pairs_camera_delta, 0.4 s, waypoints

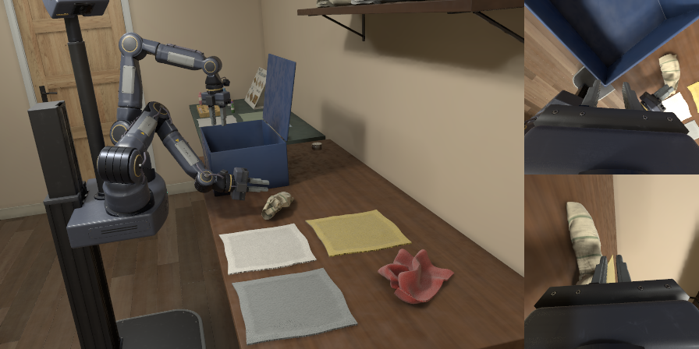R 11 42 1714, 97 8 25, 15 -95 -28, 16. L -173 -209 1860, 8 94 33, 84 11 -53, 40. Base. Camera 711, -8 -94 -33

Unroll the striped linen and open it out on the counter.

R: position x=-1 y=+0 z=+0 rotation rx=-0.1 ry=+0.4 rz=-1.0 grip=-7 | L: position x=+0 y=+0 z=+0
